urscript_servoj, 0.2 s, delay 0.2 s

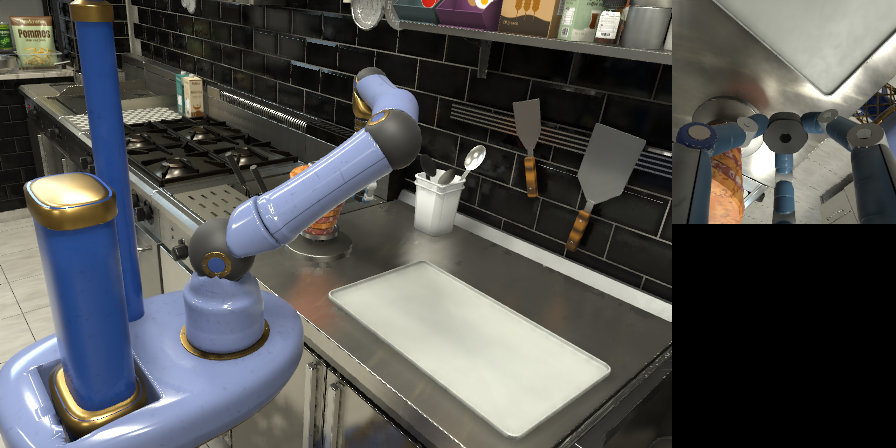R joints 39 55 96 95 -54 92 -128, 485 119 229, -1 -1 -100, -99 -12 1, 31, tips 0 -24 145, 22 12 146, -19 11 145. Torso joints 592. Base. Camera -312 -729 673, 59 69 -41, 78 -63 6
servoj([0.6735, 0.9561, 1.6760, 1.6632, -0.9469, 1.6131, -2.2313])
rq_move(200)
set_thumb([0.000, -0.024, 0.145])
set_index([0.022, 0.012, 0.146])
set_middle([-0.019, 0.011, 0.145])
set_torso([0.592])
set_base([0.000, 0.000, 0.0000])

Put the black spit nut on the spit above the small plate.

servoj([0.3362, 0.9713, 1.6389, 1.3735, -0.9873, 1.7377, -2.4716])
rq_move(227)
set_thumb([0.000, 0.003, 0.131])
set_index([-0.013, -0.009, 0.120])
set_middle([0.016, -0.006, 0.121])
set_base([0.000, 0.000, 0.0004])
